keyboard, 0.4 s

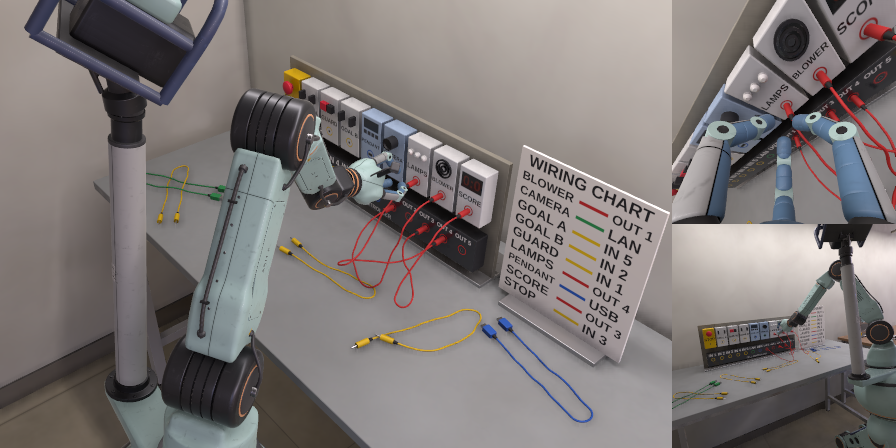R 122 818 1287, 64 38 66, -13 91 -40, 23, tips 0 -20 146, 17 10 146, -17 10 146. Base. Camera 1044, 0 59 81, 100 1 0

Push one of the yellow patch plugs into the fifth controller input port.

> a12 r6 s22 k10 q10 l1 x2 thumb 0 2 1 index 0 -2 0 middle 0 -2 0
